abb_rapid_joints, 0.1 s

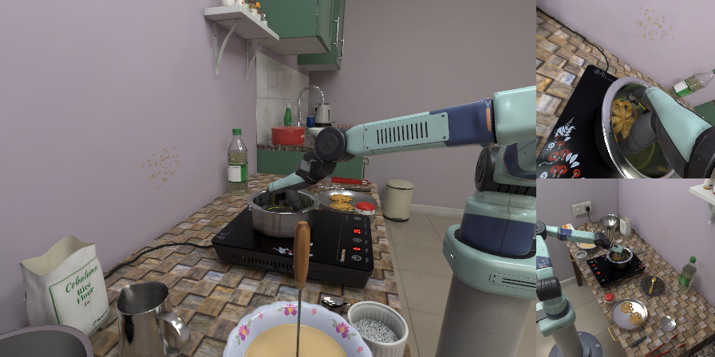R joints 100 -65 97 107 77 36 -14, 547 181 95, 7 -1 -100, 97 -25 7, 83, tips 15 -4 124, 23 98 125, 6 90 125, -10 40 66, -21 39 59. Camera 380 789 380, 30 -91 -27, -95 -31 0
MoveAbsJ [99.7,-64.8,97.3,107.2,76.9,35.9,-13.6], vmax, fine, tool0;
g_MoveTo 83.2;
Set_thumb [14.8,-4.2,124.2];
Set_index [23.4,97.7,125.2];
Set_middle [5.9,90.2,125.3];
Set_ring [-10.0,40.4,66.1];
Set_little [-21.1,39.2,59.2];

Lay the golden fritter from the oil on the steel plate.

g_MoveTo 79.1;
Set_thumb [14.8,-1.2,125.2];
Set_index [23.4,95.7,126.2];
Set_middle [6.0,89.1,125.3];
Set_ring [-10.0,40.4,66.3];
Set_little [-21.3,38.6,58.4];
